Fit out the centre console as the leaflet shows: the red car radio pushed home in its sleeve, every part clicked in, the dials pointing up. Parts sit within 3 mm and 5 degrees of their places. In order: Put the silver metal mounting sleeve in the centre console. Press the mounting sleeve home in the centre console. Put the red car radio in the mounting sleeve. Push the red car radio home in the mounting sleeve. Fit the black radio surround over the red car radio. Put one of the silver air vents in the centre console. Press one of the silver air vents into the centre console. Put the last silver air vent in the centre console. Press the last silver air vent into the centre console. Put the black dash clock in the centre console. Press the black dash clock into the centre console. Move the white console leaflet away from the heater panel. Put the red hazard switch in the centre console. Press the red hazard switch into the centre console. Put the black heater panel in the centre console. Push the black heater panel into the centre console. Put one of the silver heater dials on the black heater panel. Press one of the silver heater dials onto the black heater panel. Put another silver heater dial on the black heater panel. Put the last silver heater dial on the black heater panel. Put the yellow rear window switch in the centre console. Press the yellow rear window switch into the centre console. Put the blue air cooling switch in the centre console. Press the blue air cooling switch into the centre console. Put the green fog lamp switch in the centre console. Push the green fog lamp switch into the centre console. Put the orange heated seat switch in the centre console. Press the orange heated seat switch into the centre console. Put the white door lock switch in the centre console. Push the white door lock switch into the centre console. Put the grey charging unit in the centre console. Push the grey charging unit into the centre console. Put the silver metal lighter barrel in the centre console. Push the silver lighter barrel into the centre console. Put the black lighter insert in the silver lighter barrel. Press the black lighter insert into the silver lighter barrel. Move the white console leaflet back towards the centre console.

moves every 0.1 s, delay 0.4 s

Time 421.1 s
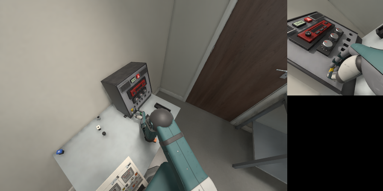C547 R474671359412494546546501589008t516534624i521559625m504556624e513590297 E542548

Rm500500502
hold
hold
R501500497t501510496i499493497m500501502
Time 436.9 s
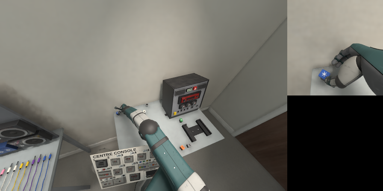C547 R435708384440580499519516597039t515520624i521574625m504574625e502612295 E542548

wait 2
R497504500500500500500
R493509500
R491511499500500501500
R491510499500500501500
R492509499
R493510498500499500500
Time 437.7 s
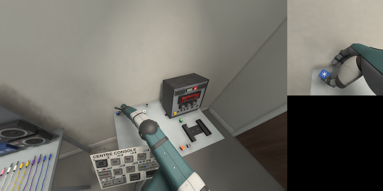C547 R434708384440580499519516597039t515520624i521574625m504574625e502613295 E542548

R494508499
R496505500
R498504500
R498502500
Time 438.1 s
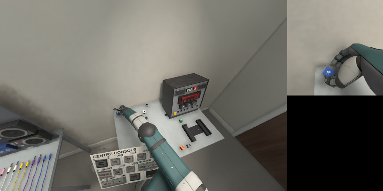C547 R431713384439579498518517597039t515520624i521574625m504574625e501620294 E542548

hold
R500501500
hold
R500501499
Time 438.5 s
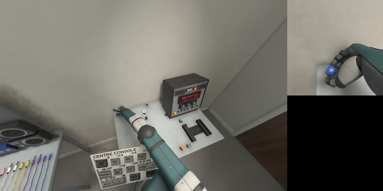C547 R429715383439579497517516597039t515520624i521574625m504574625e500625293 E542548

hold
hold
hold
Rt500512500i500489500m500489500
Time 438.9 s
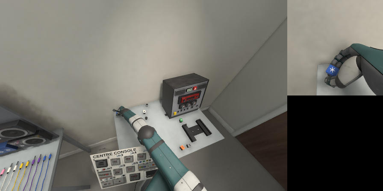C547 R428716383439579497517517597039t515520624i521574625m504574625e500626293 E542548

hold
Rt500511500i500488500m500488500
Rt501502500i500499500m500501500
Rt501509497i500495498m500500499
R500500500t502517494i499491496m500498498
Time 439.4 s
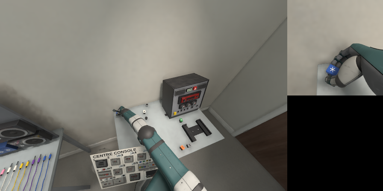C547 R428716383439579497517517597028t515525624i521569625m504569625e500626293 E542548

R500497500t502518494i499488496m500495498
R500491500t502518494i499486495m501492497
R500484500i500486496
R500479500500500500500
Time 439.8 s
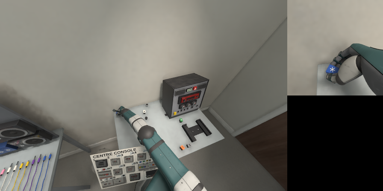C547 R428716383439579497517517597020t515530624i521565625m504566625e500625293 E542548

R500475500m500493498
R500473500
R500478500
hold
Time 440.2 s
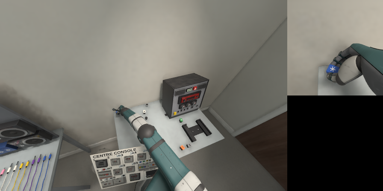C547 R428712383439579497517516597018t515531624i521565625m504565625e500622294 E542548

hold
R499500500
hold
R504488494499497497500
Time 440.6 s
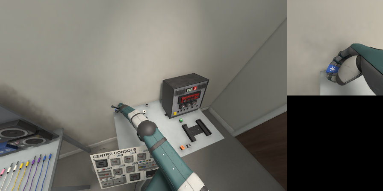C547 R428702383439579498517516597018t515531624i522565625m504565625e500612294 E542548

R512469484499492491500
R518453475499488487500
R522451469499486486500
R524454467500485486500
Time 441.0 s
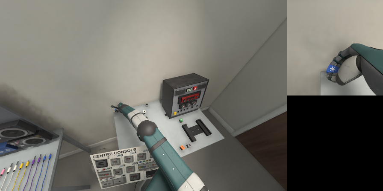C547 R428702383440580497517517597018t515531624i522565625m504565625e500612293 E542548

R526458467501484487500
R527459466502484488500
R527460463504483488500
R526460462505482489500
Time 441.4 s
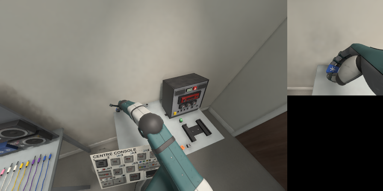C547 R437684372456589488503515599018t515531624i522565625m504565625e503589290 E542548

R525459461505482489500
R525458461506481489500
R524458459506481490500
R524458457505481490500
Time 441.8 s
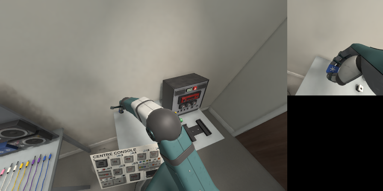C547 R449668358475596485482511598018t515531624i522565625m504564625e510566280 E542548

R525459456504482489500
R527462456504482489500
R528467456504482489500
R530474455503482489500
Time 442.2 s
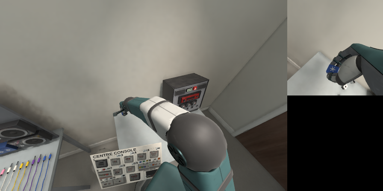C547 R460650342492599490458505591018t515531624i522565625m504564625e520548265 E542548

R532481453503483489500
R526488463502486492500
R514495481500493495500
hold
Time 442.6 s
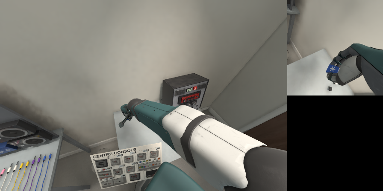C547 R472635324508600498437507577018t515531624i522565625m504564625e532536246 E542548

hold
hold
B503500495
Rt503517494 B513500481
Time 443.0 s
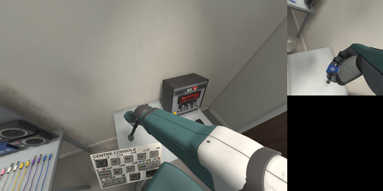C547 R481631312518598502426512567018t515531624i522565625m504564625e541533232 E542548

B526499463
R503500503 B535498449
B537498445
B533499453
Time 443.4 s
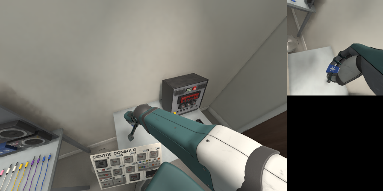C547 R482631312518598502426512567018t515531624i522565625m504564625e541533233 E542548

B523499468
B510500485
B502500496
R498499497 B501500499
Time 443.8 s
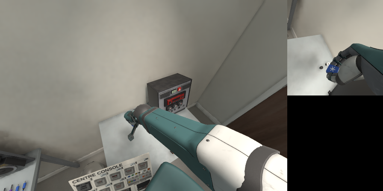C547 R481631312518598501426513567018t515531623i522564625m504564625e539533231 E542548

B502500497
B503500495
B505500493
B506500491
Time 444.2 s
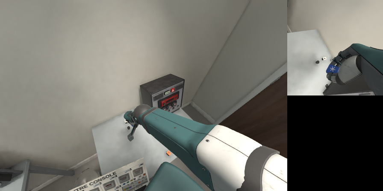C547 R482631312518598502426513567018t515531623i522564625m504564625e542533233 E542548

B506500490
B507500489
B508500488
B509500487
